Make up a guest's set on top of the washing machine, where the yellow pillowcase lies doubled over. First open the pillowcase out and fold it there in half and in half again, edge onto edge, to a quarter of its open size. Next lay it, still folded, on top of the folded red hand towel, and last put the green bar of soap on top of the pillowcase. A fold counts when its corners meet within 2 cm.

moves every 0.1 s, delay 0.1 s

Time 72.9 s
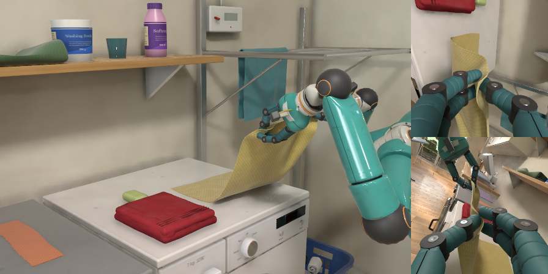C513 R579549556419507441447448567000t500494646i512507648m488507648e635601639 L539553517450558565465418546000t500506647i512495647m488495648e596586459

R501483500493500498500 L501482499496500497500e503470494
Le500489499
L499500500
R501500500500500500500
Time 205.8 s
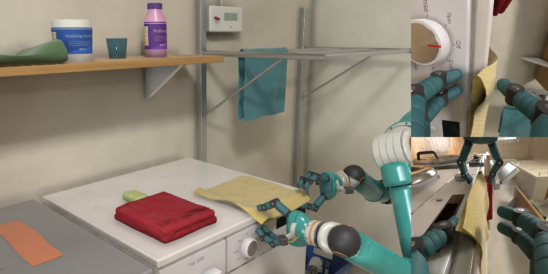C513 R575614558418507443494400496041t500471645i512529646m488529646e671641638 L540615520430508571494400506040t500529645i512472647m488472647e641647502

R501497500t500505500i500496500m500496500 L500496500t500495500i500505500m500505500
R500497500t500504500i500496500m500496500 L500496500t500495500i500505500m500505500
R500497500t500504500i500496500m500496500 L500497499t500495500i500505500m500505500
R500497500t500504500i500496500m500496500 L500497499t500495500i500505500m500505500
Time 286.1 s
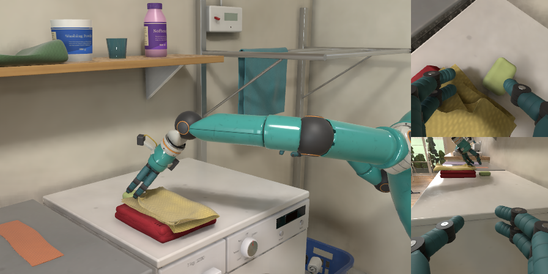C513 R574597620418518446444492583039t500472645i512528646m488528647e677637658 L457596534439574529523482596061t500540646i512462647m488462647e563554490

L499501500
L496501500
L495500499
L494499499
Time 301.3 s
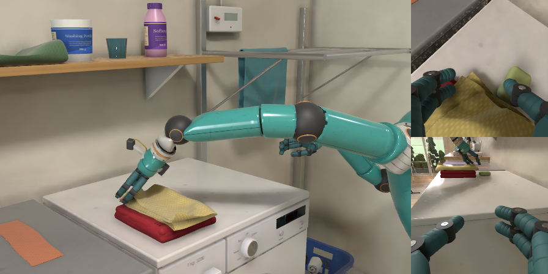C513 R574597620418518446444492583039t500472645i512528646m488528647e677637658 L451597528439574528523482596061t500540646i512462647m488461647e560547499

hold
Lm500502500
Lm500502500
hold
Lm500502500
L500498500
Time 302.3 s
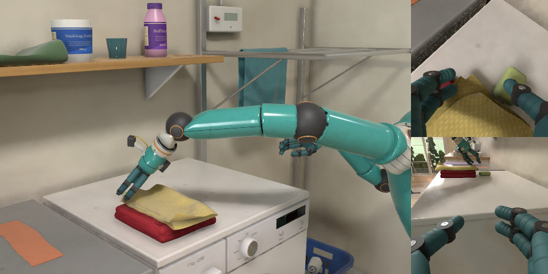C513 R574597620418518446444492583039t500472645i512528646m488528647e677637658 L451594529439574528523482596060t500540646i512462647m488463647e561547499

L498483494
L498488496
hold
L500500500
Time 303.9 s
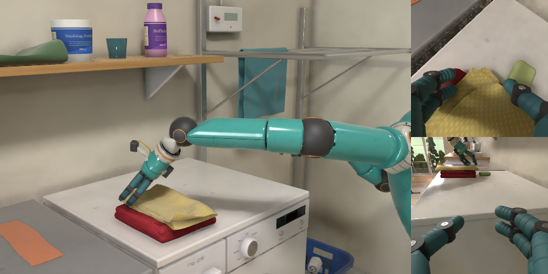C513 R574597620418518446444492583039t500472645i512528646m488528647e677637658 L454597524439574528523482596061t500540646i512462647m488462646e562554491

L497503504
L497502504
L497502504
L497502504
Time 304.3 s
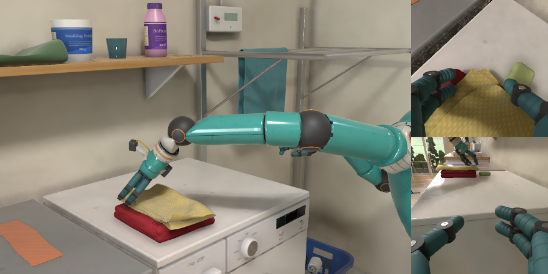C513 R574597620418518446444492583039t500472645i512528646m488528647e677637658 L453597525439574528523483596061t500540646i512462647m488462646e561549495

hold
hold
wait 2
L500497500m500499501
L500492500
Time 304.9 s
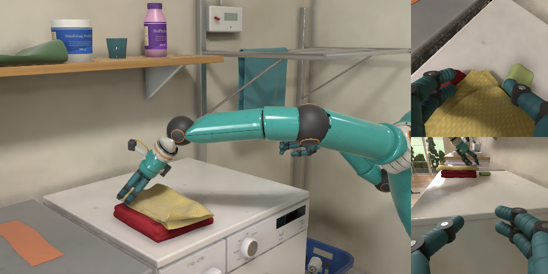C513 R574597620418518446444492583039t500472645i512528646m488528647e677637658 L452597526439574528523483596061t500540646i512462647m488462646e561548496

L500486500
L500483500500501500500m500501500
L501485501498505500500
L502490502496509501500
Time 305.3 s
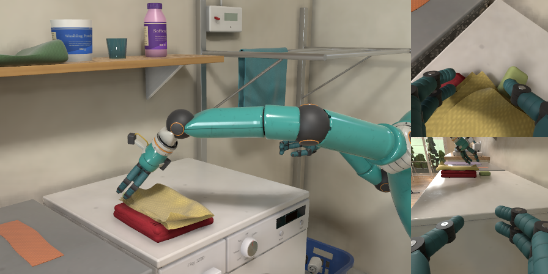C513 R574597620418518446444492583039t500472645i512528646m488528647e677637658 L452591526440574529524483595061t500540646i512462647m488461647e561547497

L503493502494512501500
L505495502492514501500
L505496503492515501500
L505497503492516501500
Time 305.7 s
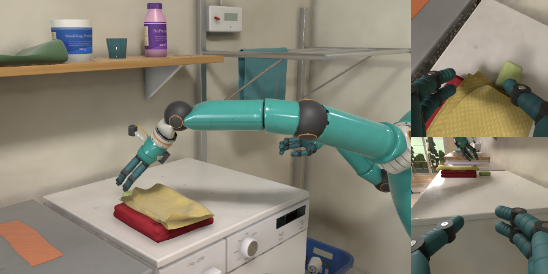C513 R574597620418518446444492583039t500472645i512528646m488528647e677637658 L454589527444577532542493591061t500540646i512462647m488462647e561545500

L505499503492516502500
L504499503493515502500
L502499502496509501500
L501500501498503500500
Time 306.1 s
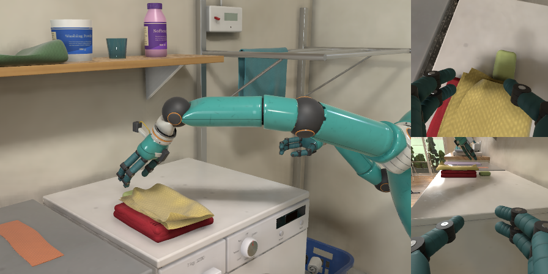C513 R574597620418518446444492583039t500472645i512528646m488528647e677637658 L456588528450579535561503579061t500540646i512462647m488462647e559545503

hold
hold
L499505499t500495500i500505500m500505500
L499511499
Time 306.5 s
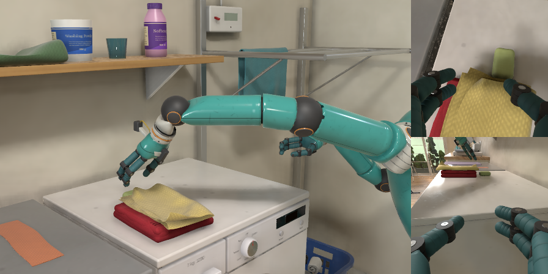C513 R574597620418518446444492583039t500472645i512528646m488528647e677637658 L456588528451580535562504579061t500540646i512462647m488462647e559545504

L498514499t500495500i500505500m500505500
L498515499t500497499m500503499
L498513500t500493498i500505499m500506499
L499511500t500499500i500501500m500501500
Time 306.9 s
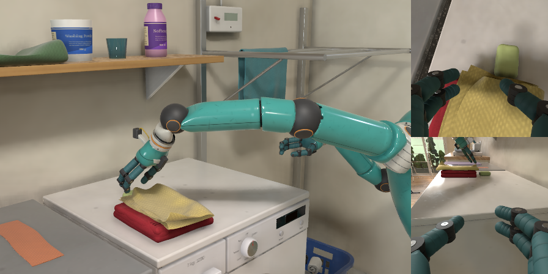C513 R574597620418518446444492583039t500472645i512528646m488528647e677637658 L455595528451580535561504579049t500534645i512467647m488468647e559546504

L499508500
L500506500t500497500i500504500m500504500
L500503501t500495500i500505500m500505500
L501501501t500495500i500505500m500505500
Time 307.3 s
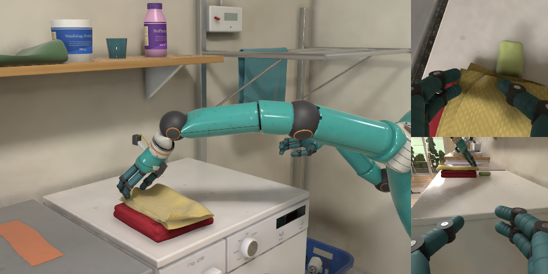C513 R574597620418518446444492583039t500472645i512528646m488528647e677637658 L455598528451580535562504579043t500531645i512470647m488471647e558547504

L501500502t500495500i500505500m500505500
L501500501t500495500i500505500m500505500
L501500501t500495500i500505500m500505500
L501500502t500495500i500505500m500505500
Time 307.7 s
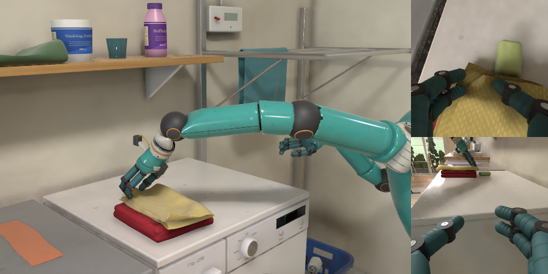C513 R574597620418518446444492583039t500472645i512528646m488528647e677637658 L455598529451580535561504579031t500524645i512476647m488477647e559546503

L501500502t500495500i500505500m500505500
L502501501t500495500i500505500m500505500
L502501501t500495500i500505500m500505500
L501500502t500495500i500505500m500505500
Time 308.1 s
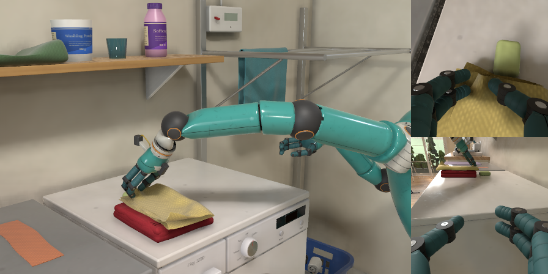C513 R574597620418518446444492583039t500472645i512528646m488528647e677637658 L456598529450580535561504579019t500518645i512482647m488482647e559546502

L501500502t500495500i500505500m500505500
L501500502t500495500i500505500m500505500
L501501501t500495500i500505500m500506500
L501501502t500495500i500505500m500506500
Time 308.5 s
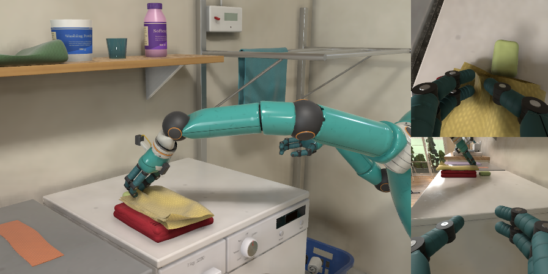C513 R574597620418518446444492583039t500472645i512528646m488528647e677637658 L456598530450580535561504579008t500513645i512488647m488487647e560546502

L502500502t500495500i500505500m500506500
L502500502t500495500i500505500m500506500
Lt500494500i500506500m500507499
Lt500495499i500507499m500508498
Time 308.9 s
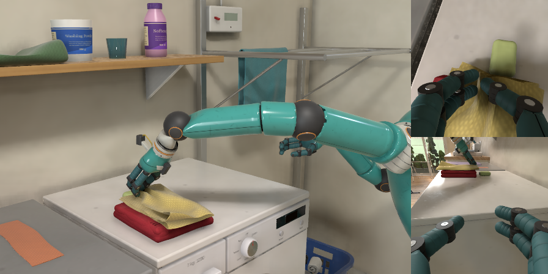C513 R574597620418518446444492583039t500472645i512528646m488528647e677637658 L457598531450579535562504579001t500510647i512492648m488491648e560546501

Lt500498499i500508499m500504499
Lt500493497i500506497m500507497
Lt500489495i500507496m500509496
Lt500486494i500509495m500512495
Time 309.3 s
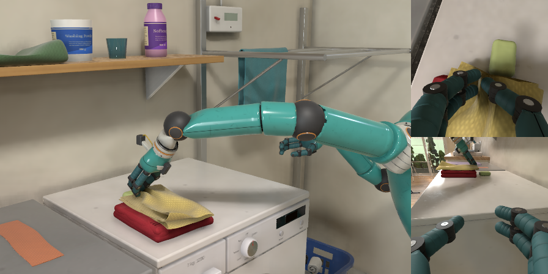C513 R574597620418518446444492583039t500472645i512528646m488528647e677637658 L457598531450580535562504579000t500509647i512493648m488492648e560546501

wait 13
L499497500
L499494500
L499492499
L498491498
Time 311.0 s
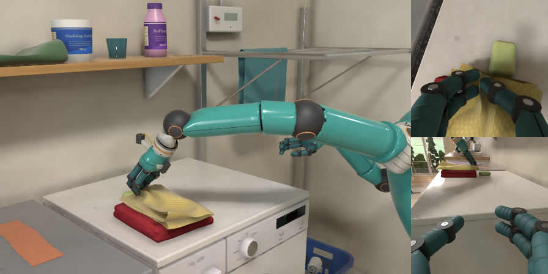C513 R574597620418518446444492583039t500472645i512528646m488528647e677637658 L457596531451580535562504579000t500509647i512492648m488493648e560546501

L497491497
L497492497
L498494498
hold
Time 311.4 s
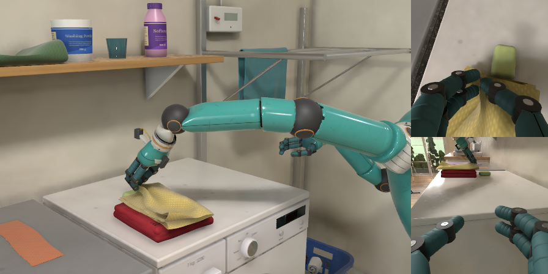C513 R574597620418518446444492583039t500472645i512528646m488528647e677637658 L456593529450580535561504579000t500509647i512492648m488493648e559545504

hold
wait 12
L498500499500500501500
L497500499500499502500
L497499499500499503500
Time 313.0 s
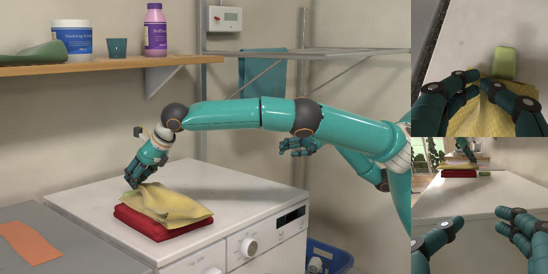C513 R574597620418518446444492583039t500472645i512528646m488528647e677637658 L455593529450579535561504579000t500509647i512492648m488493648e559545503

L496499498501499504500
L496499498501500504500
L496499498500500503500
L497499498500499503500
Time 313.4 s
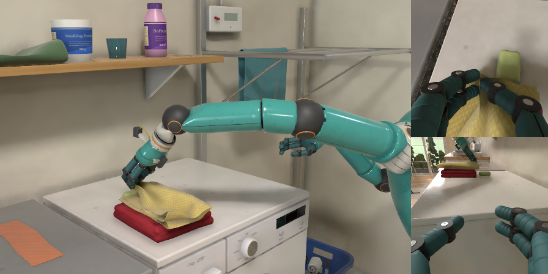C513 R574597620418518446444492583039t500472645i512528646m488528647e677637658 L453592529445576535560507579000t500509647i512492648m488493648e560546501

L497499498500499503500
hold
L499500500
hold
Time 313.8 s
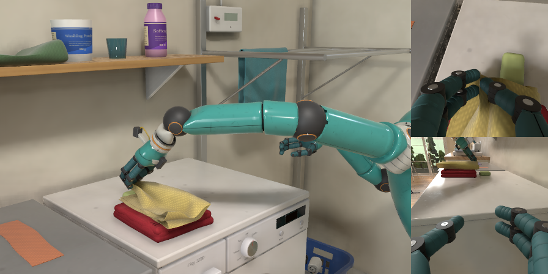C513 R574597620418518446444492583039t500472645i512528646m488528647e677637658 L452592528443574534559509580000t500509647i512492648m488493648e560546500

hold
hold
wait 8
L499499499m500510496
L498499498t500495497i500502498m500502498
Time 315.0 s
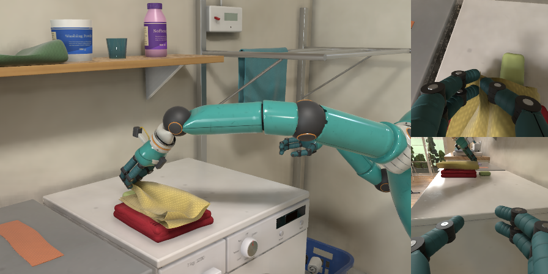C513 R574597620418518446444492583039t500472645i512528646m488528647e677637658 L452591528443574534559509580000t500509647i512492648m488493648e560546500

L498499497t500511499i500488499m500487499
L498498497t500521499i500479499m500478499
L498498498t500522500i500479500m500478500
L498498498
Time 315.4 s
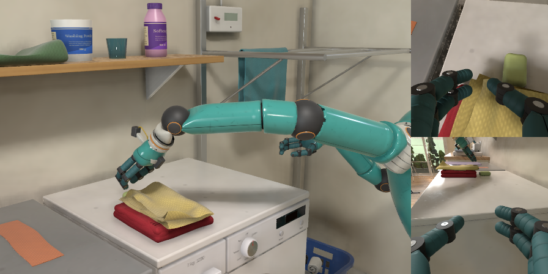C513 R574597620418518446444492583039t500472645i512528646m488528647e677637658 L451591527443574534559509580034t500526646i512475647m488476647e559546502

L498499498t500505500
L498498497
L498498497
L498498498
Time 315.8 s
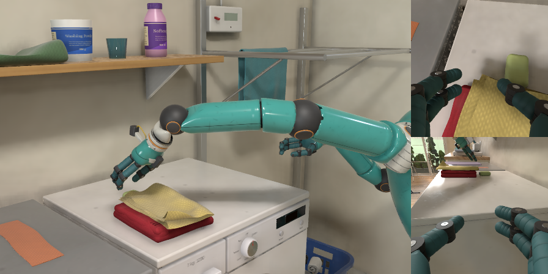C513 R574597620418518446444492583039t500472645i512528646m488528647e677637658 L450590525443574534559509580045t500532646i512469647m488469647e559546504

L498499498
L498498497
L498498497500500501500
L499497498
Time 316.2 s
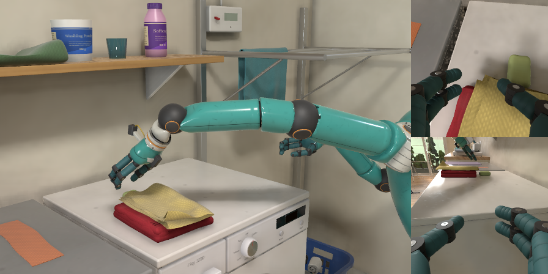C513 R574597620418518446444492583039t500472645i512528646m488528647e677637658 L450589524443574534559509580045t500532646i512469647m488469647e558547505

L502493498
L504488498
L503491499
hold
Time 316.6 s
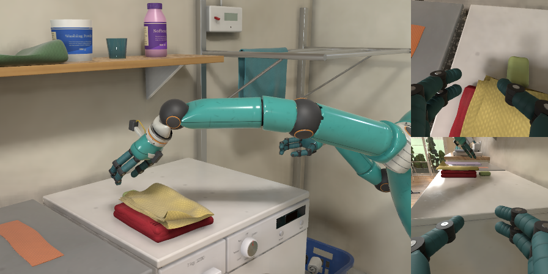C513 R574597620418518446444492583039t500472645i512528646m488528647e677637658 L451586524442574534559509580045t500532646i512469647m488469647e559545503

hold
L501503501504494497500t500503500i500497500m500497500
L502506501508487495500t500508500i500493500m500493500
L502507501509484495500
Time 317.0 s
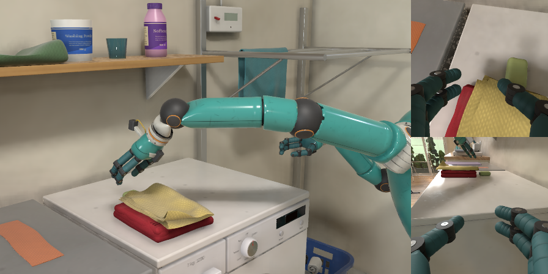C513 R574597620418518446444492583039t500472645i512528646m488528647e677637658 L451587524442574533552502585051t500535646i512467647m488467647e560545502

L502507502509484495500
L502508503509485495500
L503510502509485495500
L502510501507488496500
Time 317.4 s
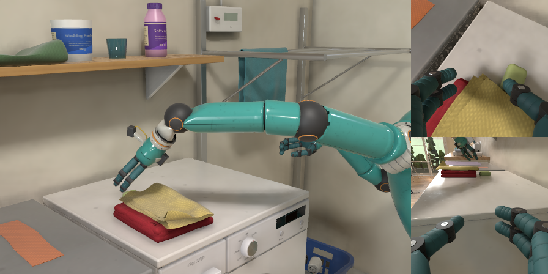C513 R574597620418518446444492583039t500472645i512528646m488528647e677637658 L452590525440574530531487594059t500539646i512463647m488463647e561547497

L502511500505491497500
L503514499
L503515500e500517489
L501512500e500512494
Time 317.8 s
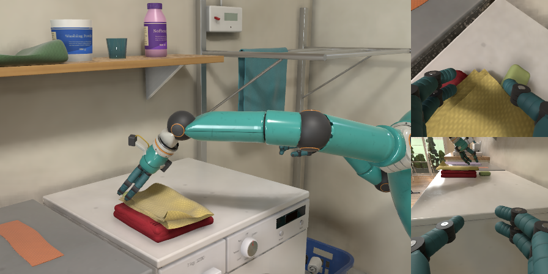C513 R574597620418518446444492583039t500472645i512528646m488528647e677637658 L453596525439574528523482596059t500539646i512463647m488463647e562553492

L500508501
L500505503
L499503503e498498503
L498503503e497505501
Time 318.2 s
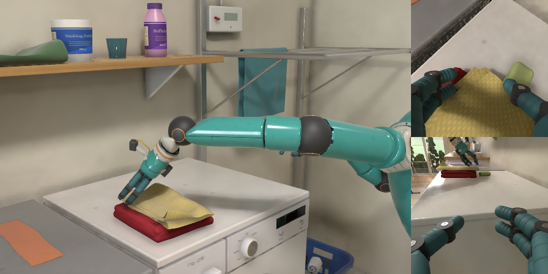C513 R574597620418518446444492583039t500472645i512528646m488528647e677637658 L453597525439574528523483596060t500539646i512463647m488461647e561553493

L497503503m500501500e497509500
L498504502
L498504503
hold
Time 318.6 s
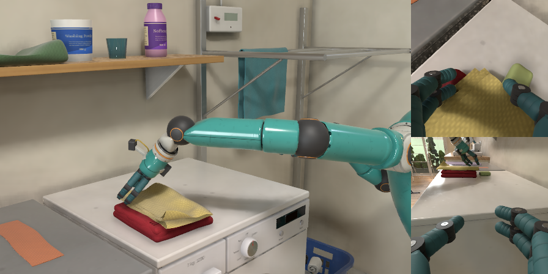C513 R574597620418518446444492583039t500472645i512528646m488528647e677637658 L452597527439574528523483596060t500539646i512463647m488462646e560556493

L500503501501500499500
L500503500
hold
hold
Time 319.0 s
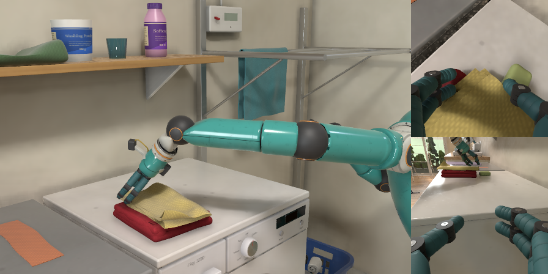C513 R574597620418518446444492583039t500472645i512528646m488528647e677637658 L452597527439574528523482596060t500539646i512463647m488462646e560557493

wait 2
L500500499
L500497500
L500493501
L501491503
L503493506
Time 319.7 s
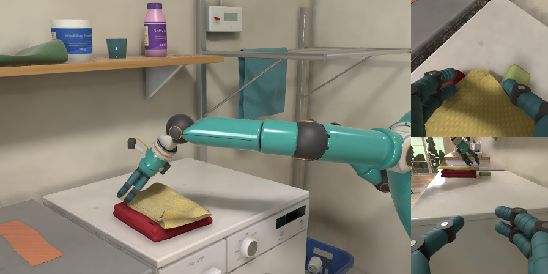C513 R574597620418518446444492583039t500472645i512528646m488528647e677637658 L452595527439574529523482596060t500539646i512463647m488462647e560556493

L504497510
L503502508
L502505504
L501506501
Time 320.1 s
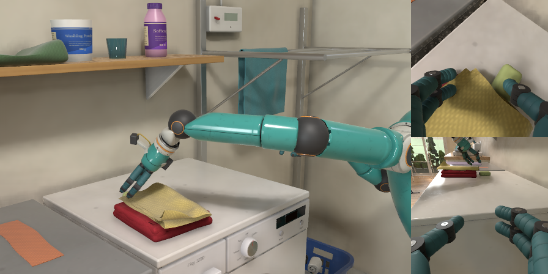C513 R574597620418518446444492583039t500472645i512528646m488528647e677637658 L453595530439574529523482596060t500539646i512463647m488462647e561554493

L500505501
L500503500
L500502500
hold
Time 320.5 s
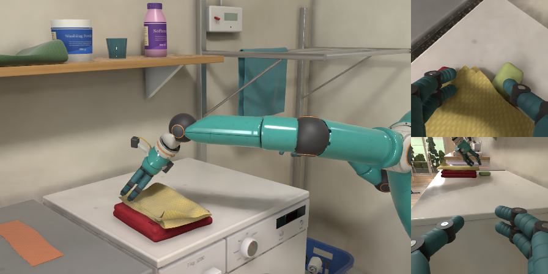C513 R574597620418518446444492583039t500472645i512528646m488528647e677637658 L453596531439574529523482596060t500539646i512463647m488462647e561554493

hold
hold
hold
L499501499
L497501498
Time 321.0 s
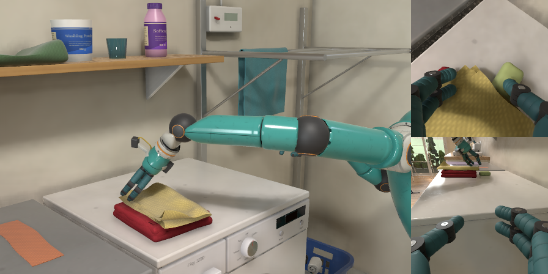C513 R574597620418518446444492583039t500472645i512528646m488528647e677637658 L453596531439574529523482596060t500539646i512463647m488462647e561554493

L496501498m500499500
L497501498
hold
L499501499
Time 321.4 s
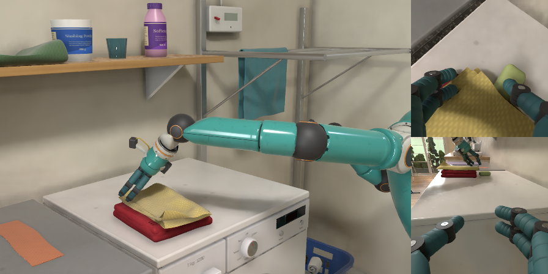C513 R574597620418518446444492583039t500472645i512528646m488528647e677637658 L452596530439574529523482596059t500539646i512463647m488463646e560557493

Lm500497501
hold
hold
hold
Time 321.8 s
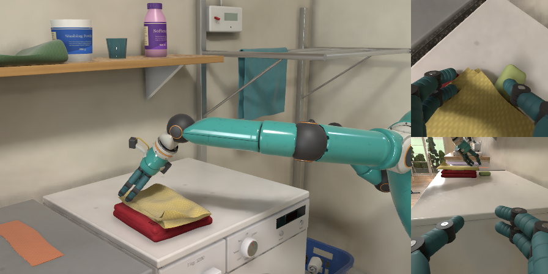C513 R574597620418518446444492583039t500472645i512528646m488528647e677637658 L452596530439574529523482596060t500539646i512463647m488462646e560557493

Lm500497500
hold
Lm500496500
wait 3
Lm500496500
hold
L499501499
L498502498
L497502497
L497502497
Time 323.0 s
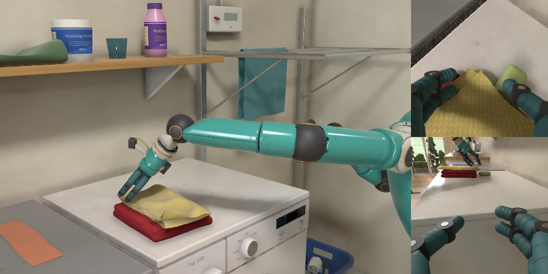C513 R574597620418518446444492583039t500472645i512528646m488528647e677637658 L452596529439574529523482596060t500539646i512463647m488462646e559558493

Lm500496501
hold
hold
hold
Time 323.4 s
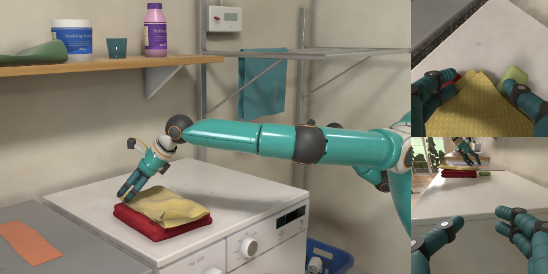C513 R574597620418518446444492583039t500472645i512528646m488528647e677637658 L451596529439574529523482596060t500539646i512463647m488463646e559559494

Lm500495501
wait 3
L498499499
L498496499
L499491498
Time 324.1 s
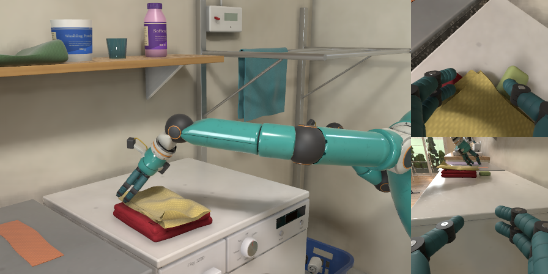C513 R574597620418518446444492583039t500472645i512528646m488528647e677637658 L451596528439574528523482596061t500539646i512463647m488459647e559559494

L500486497m500501500
L500484497m500503499
L500485497
L500491498m500502500
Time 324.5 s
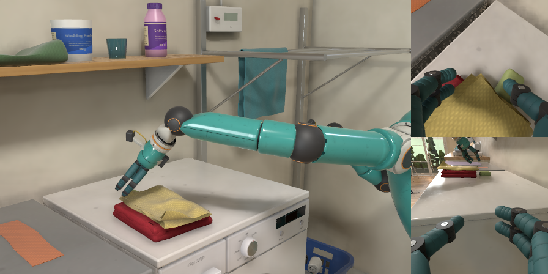C513 R574597620418518446444492583039t500472645i512528646m488528647e677637658 L451590527439574529523482596060t500539646i512463647m488461647e559558495

Lm500501500
hold
hold
hold
hold
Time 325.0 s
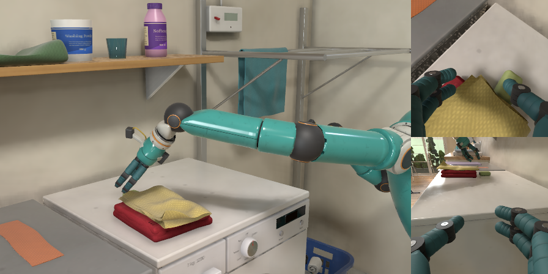C513 R574597620418518446444492583039t500472645i512528646m488528647e677637658 L451589527439574529523482596060t500539646i512463647m488461647e559558495

hold
L503503508
L507507516
L508509519
L507509516
